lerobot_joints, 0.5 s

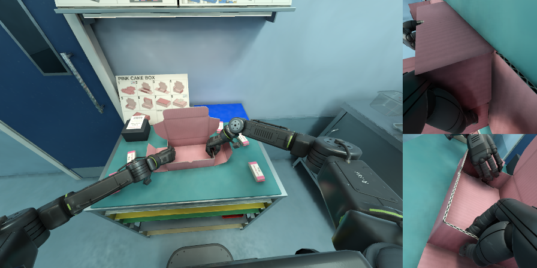R joints 67 39 -85 82 106 -54 -43, 510 -97 903, -16 4 -99, 22 97 0, 0, tips 11 33 104, 17 41 104, 7 44 105, -11 48 105, -17 38 90. L joints 36 48 -67 107 9 -25 -21, 545 119 896, 83 9 -55, -11 99 1, 0, tips 7 -33 103, 17 -42 104, 5 -43 106, -11 -44 101, -23 -43 91. Torso joints 781. Base. Head -5 46. Camera 130 -10 1453, 69 -6 -72, -9 -100 0
{"right_j1.pos": 66.9, "right_j2.pos": 38.6, "right_j3.pos": -85.0, "right_j4.pos": 82.2, "right_j5.pos": 106.1, "right_j6.pos": -54.1, "right_j7.pos": -43.2, "right_grip.pos": 0, "right_thumb_x.pos": 10.8, "right_thumb_y.pos": 33.5, "right_thumb_z.pos": 103.8, "right_index_x.pos": 17.4, "right_index_y.pos": 41.2, "right_index_z.pos": 104.2, "right_middle_x.pos": 6.7, "right_middle_y.pos": 44.2, "right_middle_z.pos": 105.1, "right_ring_x.pos": -11.2, "right_ring_y.pos": 48.4, "right_ring_z.pos": 104.6, "right_little_x.pos": -17.4, "right_little_y.pos": 37.7, "right_little_z.pos": 90.2, "left_j1.pos": 35.8, "left_j2.pos": 47.9, "left_j3.pos": -66.6, "left_j4.pos": 106.9, "left_j5.pos": 9.2, "left_j6.pos": -25.0, "left_j7.pos": -20.6, "left_grip.pos": 0, "left_thumb_x.pos": 7.3, "left_thumb_y.pos": -33.0, "left_thumb_z.pos": 103.2, "left_index_x.pos": 17.4, "left_index_y.pos": -42.2, "left_index_z.pos": 104.3, "left_middle_x.pos": 5.4, "left_middle_y.pos": -42.9, "left_middle_z.pos": 105.5, "left_ring_x.pos": -10.8, "left_ring_y.pos": -43.5, "left_ring_z.pos": 101.2, "left_little_x.pos": -23.5, "left_little_y.pos": -42.9, "left_little_z.pos": 91.2, "t1.pos": 781.1, "forward.pos": 0.0, "left.pos": 0.0, "turn_left.pos": 0.0, "pan.pos": -5.1, "tilt.pos": 46.1}

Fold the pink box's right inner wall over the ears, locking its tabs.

{"right_j1.pos": 66.7, "right_j2.pos": 38.2, "right_j3.pos": -85.1, "right_j4.pos": 81.4, "right_j5.pos": 106.1, "right_j6.pos": -54.2, "right_j7.pos": -43.4, "right_grip.pos": 0, "right_thumb_x.pos": 18.6, "right_thumb_y.pos": 70.7, "right_thumb_z.pos": 79.6, "right_index_x.pos": 16.0, "right_index_y.pos": 23.8, "right_index_z.pos": 94.1, "right_middle_x.pos": 4.1, "right_middle_y.pos": 33.0, "right_middle_z.pos": 98.9, "right_ring_x.pos": -9.9, "right_ring_y.pos": 36.2, "right_ring_z.pos": 99.1, "right_little_x.pos": -15.9, "right_little_y.pos": 40.0, "right_little_z.pos": 90.8, "left_j1.pos": 28.4, "left_j2.pos": 45.9, "left_j3.pos": -60.3, "left_j4.pos": 105.0, "left_j5.pos": -2.1, "left_j6.pos": -20.3, "left_j7.pos": -19.3, "left_grip.pos": 0, "left_thumb_x.pos": 18.4, "left_thumb_y.pos": -70.5, "left_thumb_z.pos": 79.4, "left_index_x.pos": 16.0, "left_index_y.pos": -24.1, "left_index_z.pos": 94.1, "left_middle_x.pos": 4.0, "left_middle_y.pos": -30.8, "left_middle_z.pos": 98.6, "left_ring_x.pos": -10.1, "left_ring_y.pos": -39.5, "left_ring_z.pos": 99.6, "left_little_x.pos": -22.9, "left_little_y.pos": -42.1, "left_little_z.pos": 90.9, "t1.pos": 779.8, "forward.pos": 0.0, "left.pos": 0.0, "turn_left.pos": 0.0, "pan.pos": -5.3, "tilt.pos": 46.0}
